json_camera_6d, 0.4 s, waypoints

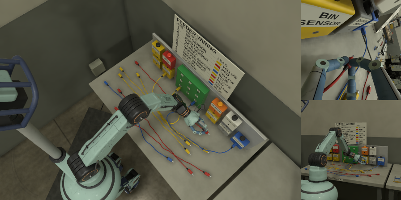R 314 174 1293, 73 64 23, -32 62 -72, 6, tips 0 -14 145, 5 3 141, -11 9 145. Base. Camera 1343, -5 -40 -92
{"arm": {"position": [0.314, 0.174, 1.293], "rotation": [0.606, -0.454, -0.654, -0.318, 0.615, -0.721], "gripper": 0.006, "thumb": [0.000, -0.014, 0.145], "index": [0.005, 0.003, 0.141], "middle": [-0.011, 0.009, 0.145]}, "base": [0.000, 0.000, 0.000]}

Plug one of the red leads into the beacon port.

{"arm": {"position": [0.300, 0.178, 1.278], "rotation": [0.599, -0.472, -0.647, -0.298, 0.619, -0.727], "gripper": 0.000, "thumb": [0.000, 0.001, 0.137], "index": [-0.005, -0.002, 0.135], "middle": [0.006, -0.009, 0.131]}, "base": [0.000, 0.000, 0.000]}
